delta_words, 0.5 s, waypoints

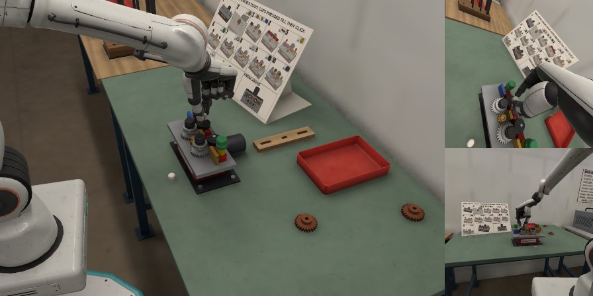R -47 620 898, 0 100 0, 35 0 94, 2, tips 22 50 176, 22 84 177, 9 64 89, -14 61 79, -31 59 72. Base. Camera 755, 0 64 77, 100 0 0

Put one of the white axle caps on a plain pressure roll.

R left 2 down 3 close 2t501509498i501492498m500500500r500500500l501500501
